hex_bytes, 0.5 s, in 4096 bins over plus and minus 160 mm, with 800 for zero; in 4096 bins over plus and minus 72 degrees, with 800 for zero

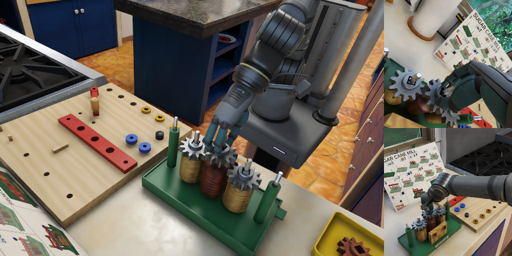R 92 312 359, -2 100 0, -72 -2 -70, 23, tips 13 18 105, 18 54 106, 4 53 106. Base. Camera 471, 7 61 79, 99 -11 0

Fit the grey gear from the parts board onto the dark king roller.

7FD7FE858800800800E6E800800800800800800800800800800800800
